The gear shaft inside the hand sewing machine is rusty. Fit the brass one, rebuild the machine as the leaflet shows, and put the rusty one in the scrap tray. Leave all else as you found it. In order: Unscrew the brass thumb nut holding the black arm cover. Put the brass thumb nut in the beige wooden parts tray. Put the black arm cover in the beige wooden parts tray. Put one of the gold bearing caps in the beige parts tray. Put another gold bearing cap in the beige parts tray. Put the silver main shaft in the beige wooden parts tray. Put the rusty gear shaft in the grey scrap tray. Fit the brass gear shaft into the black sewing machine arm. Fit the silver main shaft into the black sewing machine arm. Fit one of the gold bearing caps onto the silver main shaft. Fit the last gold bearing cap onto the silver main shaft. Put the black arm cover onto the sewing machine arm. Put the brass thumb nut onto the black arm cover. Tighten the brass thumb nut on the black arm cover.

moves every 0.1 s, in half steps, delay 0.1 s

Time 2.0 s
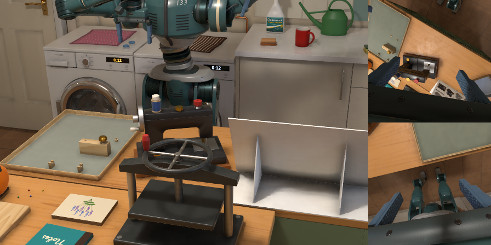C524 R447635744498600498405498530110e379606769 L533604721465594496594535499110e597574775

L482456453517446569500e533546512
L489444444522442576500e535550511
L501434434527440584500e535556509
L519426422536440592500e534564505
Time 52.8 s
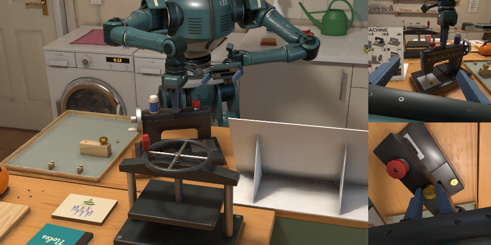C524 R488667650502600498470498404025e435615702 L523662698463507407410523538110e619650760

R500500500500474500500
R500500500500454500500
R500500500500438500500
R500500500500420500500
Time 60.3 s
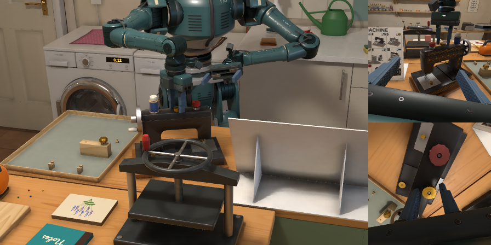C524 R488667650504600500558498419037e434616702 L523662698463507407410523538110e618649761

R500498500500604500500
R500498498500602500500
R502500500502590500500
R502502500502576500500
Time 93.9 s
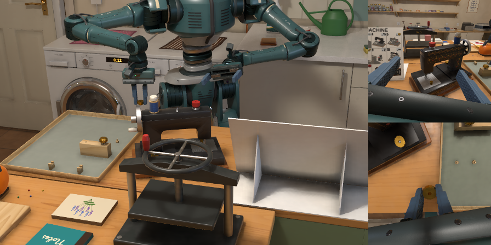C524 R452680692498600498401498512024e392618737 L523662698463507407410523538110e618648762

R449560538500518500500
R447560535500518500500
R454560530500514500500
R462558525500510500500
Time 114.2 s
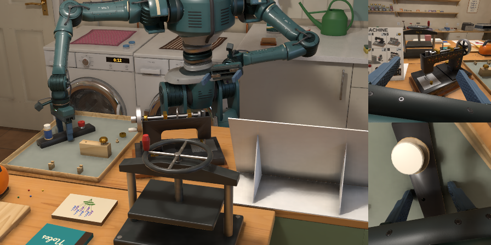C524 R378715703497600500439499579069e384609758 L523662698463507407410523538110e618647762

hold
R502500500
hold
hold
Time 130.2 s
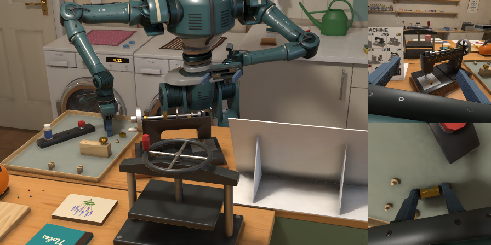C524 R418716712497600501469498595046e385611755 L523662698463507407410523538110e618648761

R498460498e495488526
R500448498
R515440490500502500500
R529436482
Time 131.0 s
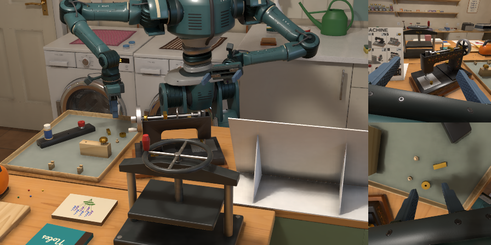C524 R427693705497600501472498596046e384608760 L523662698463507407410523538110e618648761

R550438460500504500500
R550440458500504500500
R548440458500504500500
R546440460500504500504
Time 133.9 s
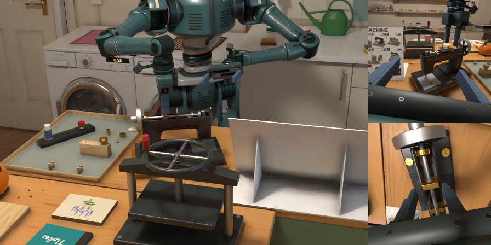C524 R477668650498600502489498599047e428625706 L523662698463507407410523538110e618648761

R498522500
R500518500
R500514502
R500508502
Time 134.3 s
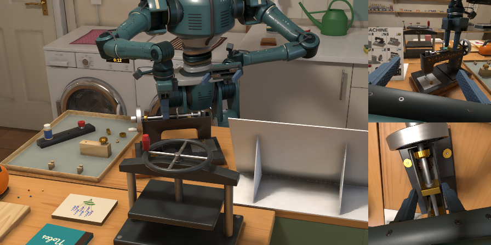C524 R477672650497600502489498599047e428627706 L523662698463507407410523538110e618648761

R500504500
hold
hold
R500500500500500500460
R500498500500500500460
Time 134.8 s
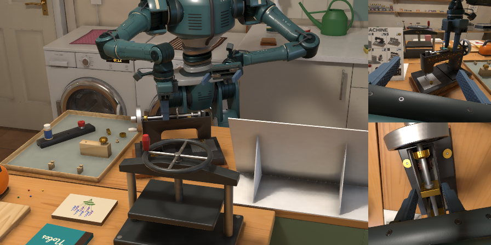C524 R477673650497600502489498599047e427628706 L523662698463507407410523538110e618648761

R500498500500500500460
R500500500500500500463
hold
hold
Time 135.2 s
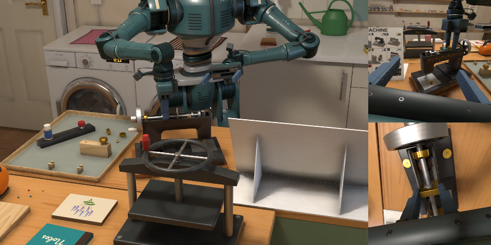C524 R477673650497600502489498599033e427628706 L523662698463507407410523538110e618648761

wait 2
R500498500
R500494500
R500488500
R500486502
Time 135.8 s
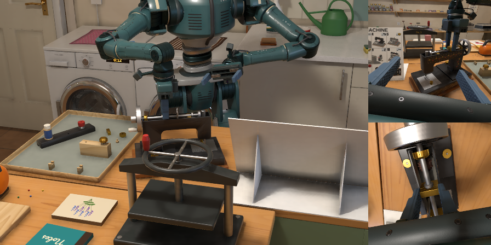C524 R477672650497600502489498599033e427628706 L523662698463508407410523538110e618648761

R500484502
R500482502
R500480502
R500482502
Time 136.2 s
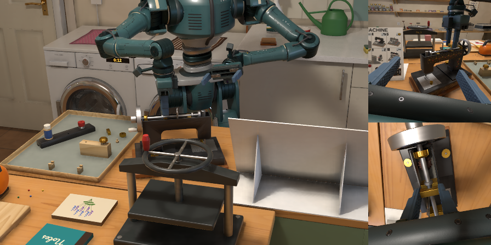C524 R477669650497600502489498599033e427626706 L523662698463507407410523538110e618648761

hold
hold
hold
R502490500
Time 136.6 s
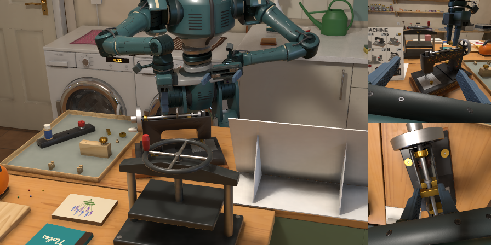C524 R477667651497600502490498599033e427625706 L523662698463507407410523538110e618648761

R501482504
R497478524
R492480547500496500500
R485482569500494500500
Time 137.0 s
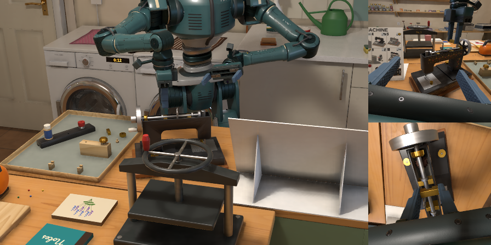C524 R477663654497600501489498599033e426624706 L523662698463508407410523538110e618648761

R479488578500494500500
R467500568502494500500
R451512552502492500500
R438524540502492500500
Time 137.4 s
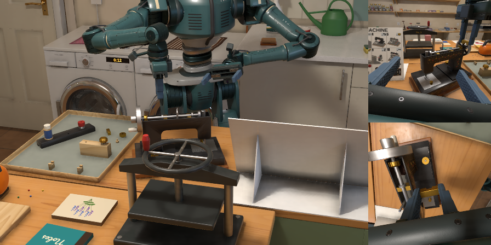C524 R471662669497600501484499599033e415624713 L523662698463507407410523538110e618648761

R433532535502492500500
R429536535502492500500
R427538535500492500500
R427540535500492500500
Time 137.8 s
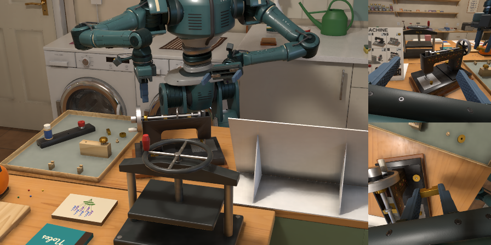C524 R456669676497600501478498598033e402624725 L523662698463507407410523538110e618648761

R427538535500492500500
R427536533500492500500
R425536530500494500500
R428536529500494500500
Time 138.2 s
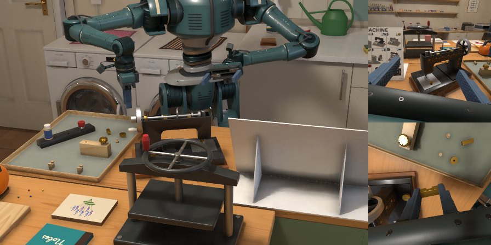C524 R440677684497600501472499596033e392620739 L523662698463507407410523538110e618648761

R428538527502494500500
R431540521
R431544517500500500500
R431548515
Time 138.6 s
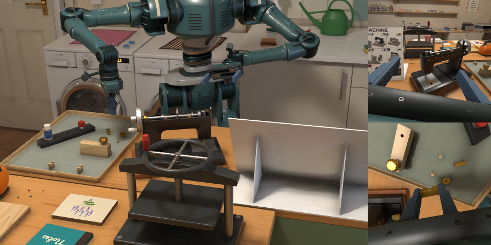C524 R425686689497600501469498595033e387614750 L523662698463507407410523538110e618648761

R429550515
R429552515
R430552513
R430550513
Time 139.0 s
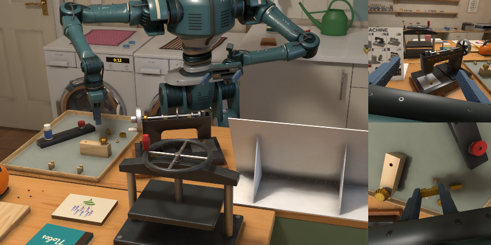C524 R410697692497600501469498595033e385610755 L523662698463507407410523538110e618648761

R436548510
R457546506
R479544503
R494538503
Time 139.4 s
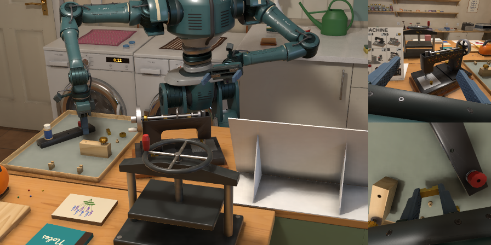C524 R398707694497600501470498595033e385610755 L523662698463508407410523538110e618648761

R500532502
R502524500
R502516498
hold
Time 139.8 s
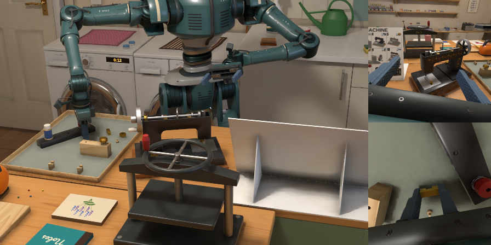C524 R398714694497600501469498595033e386613753 L523662698463508407410523538110e618648761

R502502500
hold
hold
R500502502
R498504502
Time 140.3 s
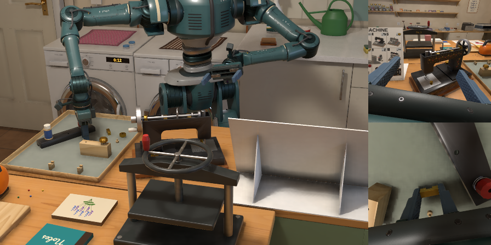C524 R399714694497600501469498595033e386613752 L523662698463507407410523538110e618648761

R498506502
R500506500
R502506500
R502506502
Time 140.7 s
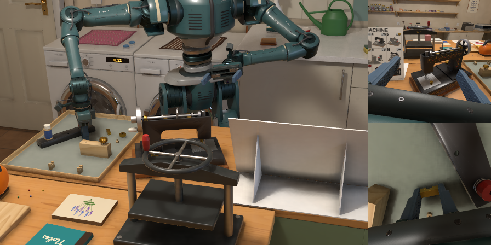C524 R398715694497600501469498595033e386614752 L523662698463507407410523538110e618648761

hold
hold
hold
R500500500500500500514
R500500500500500500504
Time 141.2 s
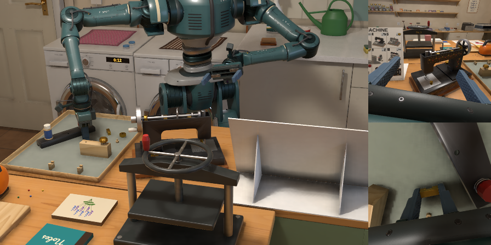C524 R399716695497600501469498595033e386614752 L523662698463507407410523538110e618648761

hold
hold
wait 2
R500500500500500500507
hold
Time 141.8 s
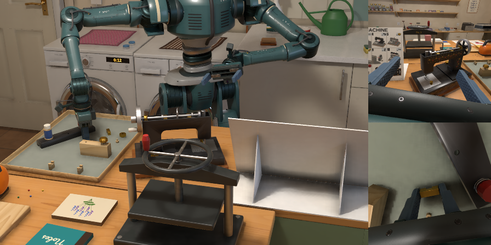C524 R399716695497600501469498595037e386614752 L523662698463507407410523538110e618648761

hold
hold
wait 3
R498500500500500500505
hold
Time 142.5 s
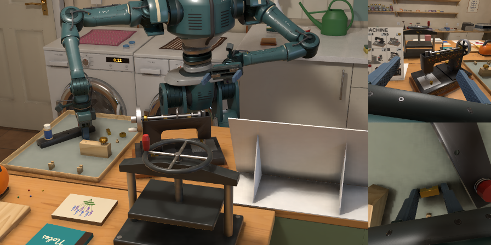C524 R399716695497600501469498595045e386614752 L523662698463507407410523538110e618648761

R500500500500500500497
hold
hold
R500500500500500500507
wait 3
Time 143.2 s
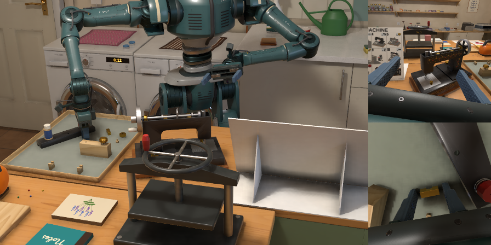C524 R398716695497600501469498595046e386614752 L523662698463507407410523538110e618648761

hold
hold
R500488500
R500474500
R500460500
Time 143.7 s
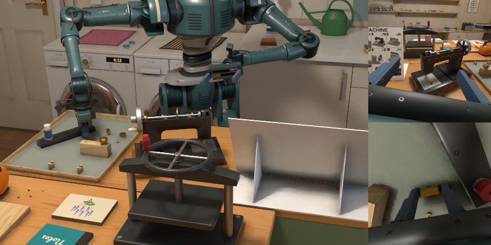C524 R398715695497600501469498595046e386614752 L523662698463508407410523538110e618648761

R502452500
R513448496
R530446490500502500503e496496516
R544444488
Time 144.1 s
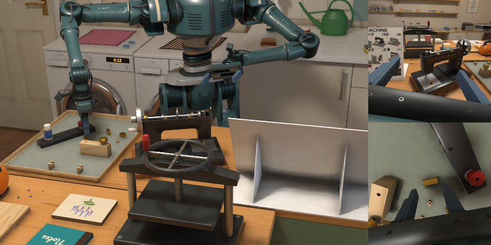C524 R400704694497600501470498595048e385610756 L523662698463507407410523538110e618648761

R554442485500504500494
R561442484
R563444484500504500497
R563444482500504500500
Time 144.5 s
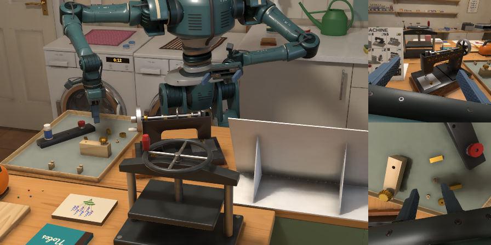C524 R412692691497600501472499596042e385610756 L523662698463507407410523538110e618648761

R565444482502504498500
R563444482502504498500
R561446484500504500500
R561444484500504500500
